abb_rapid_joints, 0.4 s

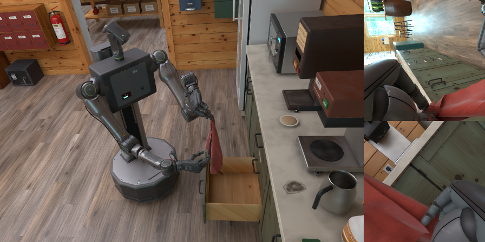R joints 27 -9 68 77 -49 4, 692 117 751, -12 99 -7, 99 12 1, 21, tips 17 28 148, 18 82 149, 8 51 89, -12 48 79, -26 46 71. L joints 47 4 125 9 -110 -62, 690 165 1019, 71 38 -59, -44 90 6, 0, tips 18 -45 149, 20 -62 150, 8 -54 75, -12 -51 66, -26 -50 60. Torso joints 609. Camera 1554 -623 1947, -64 44 -63, 63 77 -10
T_ROB_R: MoveAbsJ [27.1,-9.1,67.7,76.6,-49.1,4.1], vmax, fine, tool0;
T_ROB_R: g_MoveTo 20.5;
T_ROB_R: Set_thumb [17.3,28.4,148.0];
T_ROB_R: Set_index [18.0,82.0,148.8];
T_ROB_R: Set_middle [7.5,51.4,88.7];
T_ROB_R: Set_ring [-11.8,47.6,78.7];
T_ROB_R: Set_little [-25.7,46.4,70.8];
T_ROB_L: MoveAbsJ [47.2,3.6,125.2,9.4,-109.5,-61.9], vmax, fine, tool0;
T_ROB_L: g_MoveTo 0.0;
T_ROB_L: Set_thumb [17.9,-45.1,148.6];
T_ROB_L: Set_index [19.7,-62.5,149.9];
T_ROB_L: Set_middle [7.9,-53.9,74.7];
T_ROB_L: Set_ring [-11.9,-51.4,66.2];
T_ROB_L: Set_little [-26.1,-50.1,60.2];
Set_torso [609.0];

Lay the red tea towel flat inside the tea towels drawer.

T_ROB_R: MoveAbsJ [27.9,-9.2,66.3,77.3,-49.6,3.3], vmax, fine, tool0;
T_ROB_R: g_MoveTo 20.7;
T_ROB_R: Set_index [18.1,82.5,148.9];
T_ROB_R: Set_middle [7.5,51.4,88.8];
T_ROB_R: Set_ring [-11.9,47.7,79.1];
T_ROB_R: Set_little [-25.5,46.3,71.1];
T_ROB_L: g_MoveTo 0.2;
T_ROB_L: Set_thumb [19.2,-60.8,143.6];
T_ROB_L: Set_index [22.4,-46.5,144.1];
T_ROB_L: Set_middle [7.9,-54.0,74.7];
T_ROB_L: Set_ring [-12.3,-51.1,66.1];
T_ROB_L: Set_little [-25.6,-50.0,60.2];
